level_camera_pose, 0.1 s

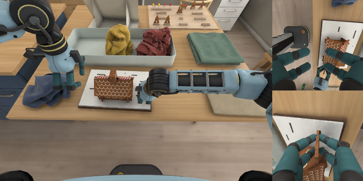R 33 510 328, -18 92 36, -6 36 -93, 0, tips 19 -8 131, 19 8 130, -19 9 130, -19 -7 131. L -201 334 269, 0 100 0, 0 0 100, 29, tips 19 22 109, 19 -23 109, -19 -22 109, -19 22 109. Base. Head 0 55. Camera 579, 0 82 57, 100 0 0
R508627332482592536494536407000t500500500i500500500m500500500r500500500 L450584317500600500500500600029t500500500i500500500m500500500r500500500 B500500500 E500500

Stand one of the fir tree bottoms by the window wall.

R508628332482591537494536407000t500513494i500478488m500480489r500519490 L450584317500600500500500600028
